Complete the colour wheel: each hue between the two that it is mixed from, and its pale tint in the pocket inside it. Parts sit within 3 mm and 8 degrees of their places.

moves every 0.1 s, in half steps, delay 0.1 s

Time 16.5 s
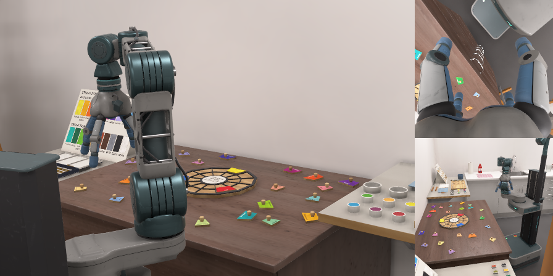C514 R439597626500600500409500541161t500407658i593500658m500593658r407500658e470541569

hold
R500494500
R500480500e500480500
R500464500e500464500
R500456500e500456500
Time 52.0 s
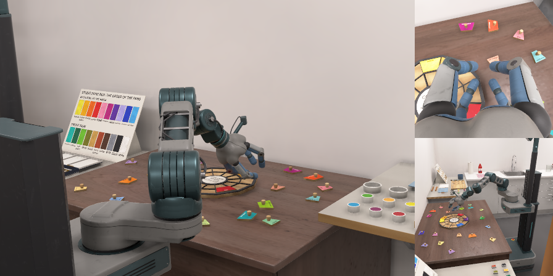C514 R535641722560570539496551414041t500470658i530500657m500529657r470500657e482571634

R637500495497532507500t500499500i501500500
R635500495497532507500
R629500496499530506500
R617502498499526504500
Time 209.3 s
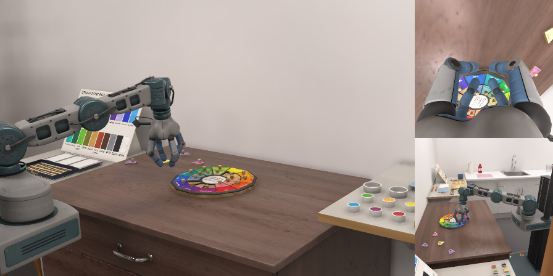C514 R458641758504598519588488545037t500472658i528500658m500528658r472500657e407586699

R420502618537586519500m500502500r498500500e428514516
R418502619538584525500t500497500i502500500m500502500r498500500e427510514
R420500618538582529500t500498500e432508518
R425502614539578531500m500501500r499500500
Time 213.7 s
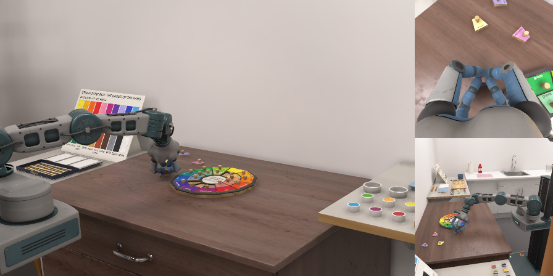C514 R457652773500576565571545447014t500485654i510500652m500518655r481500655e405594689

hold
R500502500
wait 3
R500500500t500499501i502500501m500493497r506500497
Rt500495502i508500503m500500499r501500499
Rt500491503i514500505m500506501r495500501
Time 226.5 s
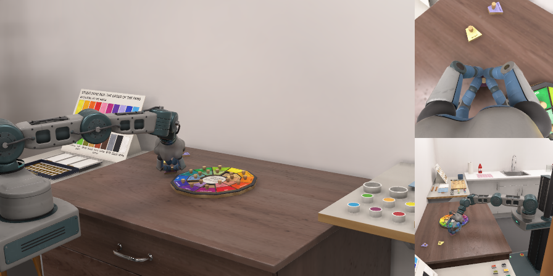C514 R461653782500576565572545447013t500486654i511500652m500518656r482500656e411595697

hold
Ri501500500m500491495r509500495
R500500500t500496502i505500502m500496498r504500498
Rt500490503i512500504m500504500r496500500
R500502500t500489503i514500505m500507501r493500501
R502502500t500492502m500507502r492500502
R502500498m500507502r492500502
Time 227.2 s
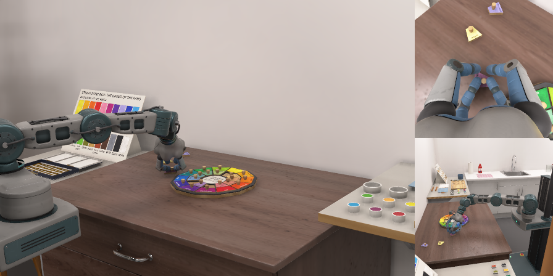C514 R461653782500576565572545447026t500476657i522500656m500521656r479500656e411595697

R502498498m500508503r492500503
R500494498
R500482500m500507502r493500502
R500472500498500500500t500497500i503500500m500508501r492500501
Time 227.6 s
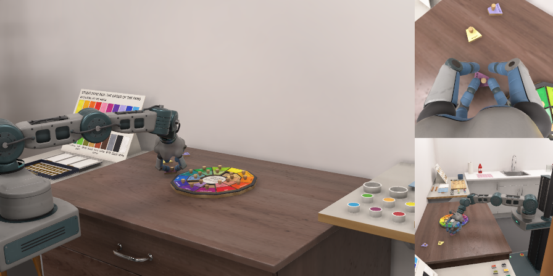C514 R461652782499576564572545447034t500474657i526500657m500527658r473500658e411595696

R500476500492502501500m500502499r497500500
R500490498486504504500t500495500i506500500m500502499r498500499
R502496500477506505500i504500500e508486527
R502496502466508505500t500494501i506500501m500504500r497500500
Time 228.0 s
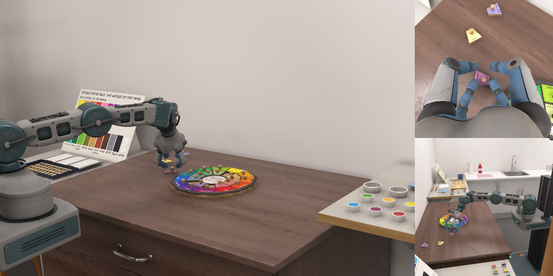C514 R461648781499581559570543442042t500470657i530500657m500531658r468500658e411591698

R501494504458510504500t500496500i504500500m500503500r497500500
R498494502452512505500
R500494500450514505500
R502494500452514503500
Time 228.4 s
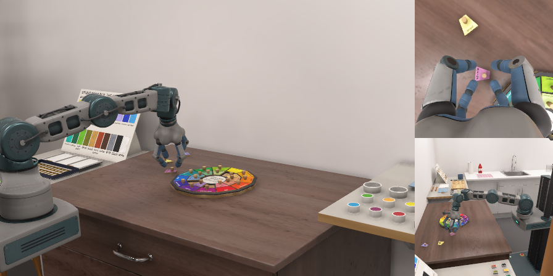C514 R461647781500595532564525427050t500466657i534500657m500534658r466500658e414586708

R500496502458512502500
R498496502466510501500
R498498502476506499500
R498498500486504498500
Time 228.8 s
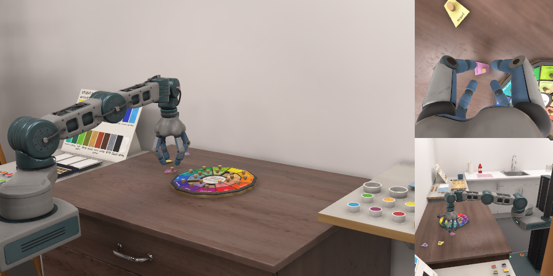C514 R461647780499600505557504418050t500466657i534500657m500534658r465500658e418586720

R498498500494502499500
hold
R502500500
hold
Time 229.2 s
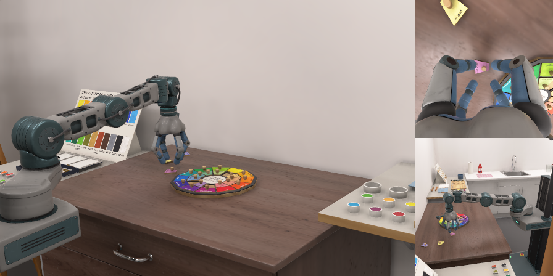C514 R461647780500600500556500417050t500466657i534500657m500534658r465500658e419590723

hold
R500518498500496500500
R500536498500494500500t500505500i495500500m500494500r506500500
R500540498t500511500i489500500m500488500r512500500
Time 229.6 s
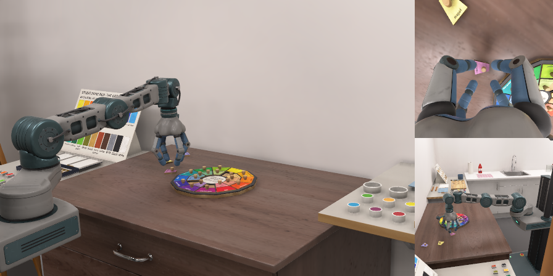C514 R461649780500600500557500418050t500466657i534500657m500534658r465500658e419591723

R500528498t500511500i489500500m500488500r512500500
R500516498t500512500i488500500m500488500r512500500
R500508500t500512500i488500500m500487500r513500500
Rt500511500i488500500m500489500r511500500
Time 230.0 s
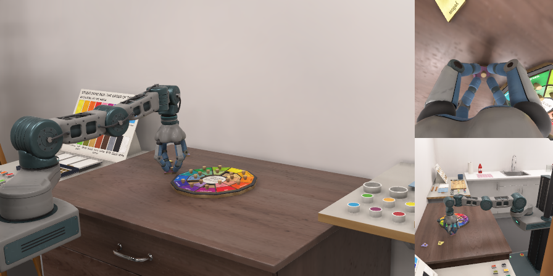C514 R461654780500600500558500419022t500480657i522500657m500521658r479500658e419597723

R500502500t500503499i495500498m500495498r505500498
Rt500503497i494500496m500492495r506500496
R500502500i496500496
R500490500m500493496
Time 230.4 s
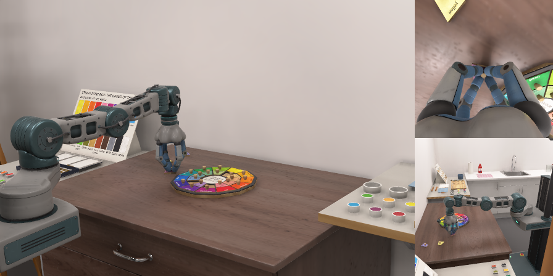C514 R461655780500600500558500419011t500485657i514500656m500515657r486500657e419598723

R502476498500498500500i496500498
R508462487500486500500t500504498i495500497m500495497r506500497
R518456471500470500500t500505498i494500497m500494497r507500496
R531460451500454500500i492500496m500492496r508500495
